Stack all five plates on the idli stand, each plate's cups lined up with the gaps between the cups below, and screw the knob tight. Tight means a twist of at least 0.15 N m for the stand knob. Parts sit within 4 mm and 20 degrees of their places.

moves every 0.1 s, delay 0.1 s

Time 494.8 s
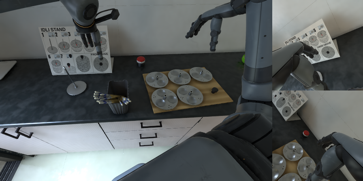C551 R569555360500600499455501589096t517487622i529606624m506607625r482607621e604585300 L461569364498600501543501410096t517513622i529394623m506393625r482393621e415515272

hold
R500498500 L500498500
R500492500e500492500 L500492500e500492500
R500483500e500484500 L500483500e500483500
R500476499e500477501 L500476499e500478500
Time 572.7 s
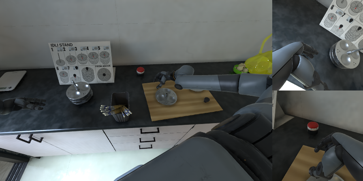C551 R542646385451586487486507599027t517517624i526576625m506544575r487540566e611561302 L379628331580559515552445435096t517513622i529394623m506393625r482393621e378560227

hold
Re501506497
Re503514493
Re503519490
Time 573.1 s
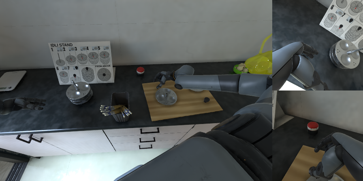C551 R542646385451586487486507599027t517517624i526576625m506544575r487540566e611562301 L379628331580559515552445435096t517513622i529394623m506393625r482393621e378560227

Re502522489
Re501525488
Re499528487
Re498526488
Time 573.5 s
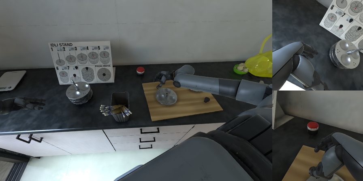C551 R542645385451586487486507599027t517517624i526576625m506544575r487540566e612571297 L379628331580559515552445435096t517513622i529394623m506393625r482393621e378559227

hold
R500500500
hold
hold
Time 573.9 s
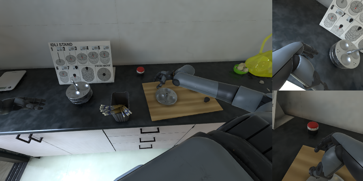C551 R542645385451586487486507599027t517517624i526576625m506544575r487540566e611577293 L379627331580559515552445435096t517513622i529394623m506393625r482393621e378559227

R503498497
R506496494500499500500i500499500
R509494490500497500500
R512494487499496500500t500501500
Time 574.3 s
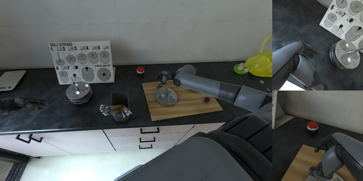C551 R543644384451586486485507599027t517517624i526576625m506544575r487540566e613575293 L379627330580559515552445435096t517513622i529394623m506393625r482393621e378559227

R516495485499496500500
R519497484500495500500
R520501482500494500500t500501500
R519504482499494500500i500499500
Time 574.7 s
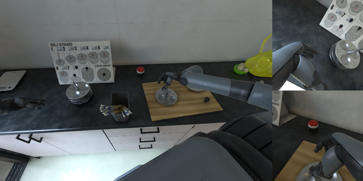C551 R550642378452586483479508597026t517517624i526575625m506544575r487540566e616566290 L379627331580559515552445435096t517513622i529394623m506393625r482393621e378559227

R517506484499495500500
R514506487500496500500
R511506490500497500500
R507505493500498500500
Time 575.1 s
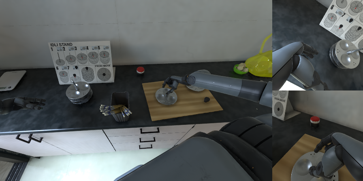C551 R557645371454586479472508596025t517518624i526574625m506544575r487540566e619562285 L379627331580559515552445435096t517513622i529394623m506393625r482393621e378559227

R504503497
R501501499
hold
hold
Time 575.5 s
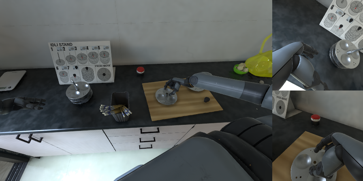C551 R560646369454586479470508595025t517518624i526574625m506544575r487540566e619563283 L379627331580559515552445435096t517513622i529394623m506393625r482393621e378559227

R500505500t500501500
R501510499i500499500
R501513499
R500512500i500499500
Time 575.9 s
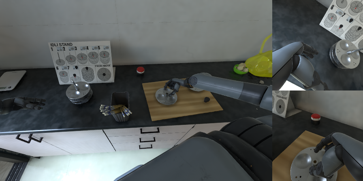C551 R560648369454586479470508595024t517518624i526574625m506544575r487540566e619565284 L379627331580559515552445435096t517513622i529394623m506393625r482393621e378559227

R501512499t500501500
R501511499
R500507500
hold
